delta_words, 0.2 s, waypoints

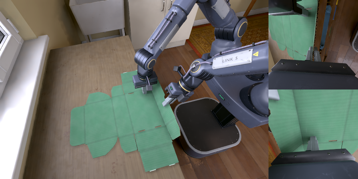R 25 597 421, 0 100 0, -97 0 -25, 0. L 121 562 322, -49 87 -12, 84 50 21, 5. Base. Camera 612, -4 81 59, 100 5 0

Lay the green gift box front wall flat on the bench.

R left 1 down 7 away 1 tipaway 0 L right 0 tipaway 0 open 15 B500500500
